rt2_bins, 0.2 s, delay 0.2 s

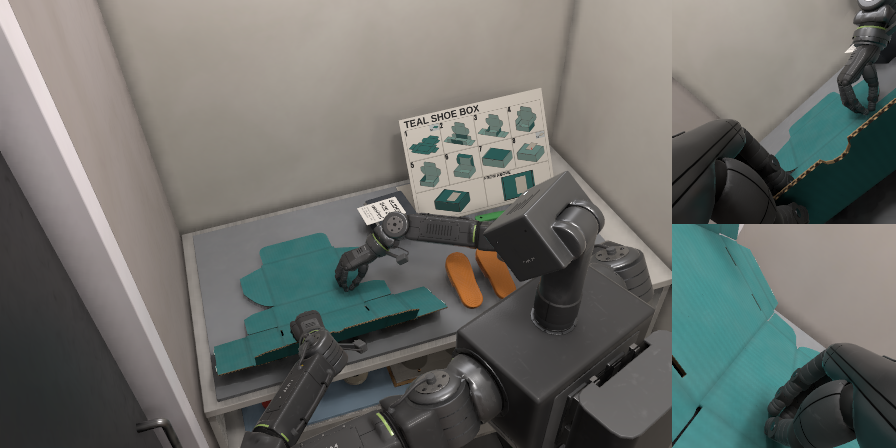R 610 24 31, 0 33 -94, 34 89 31, 2, tips 13 34 104, 17 48 105, 4 48 106, -10 49 102, -23 50 92. L 455 218 146, 33 -10 -94, -90 28 -35, 0, tips 13 -24 104, 17 -33 102, 4 -33 102, -10 -38 102, -24 -40 92. Base. Camera -301 579 1203, 64 -38 -67, -57 -81 -9

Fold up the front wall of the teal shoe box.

0 128 128 128 128 128 128 213 128 128 128 128 128 128 128 128 128 128 128 128 128 128 128 145 123 141 131 138 128 255 128 128 128 128 128 128 128 128 128 128 128 128 128 128 128 128 128 128
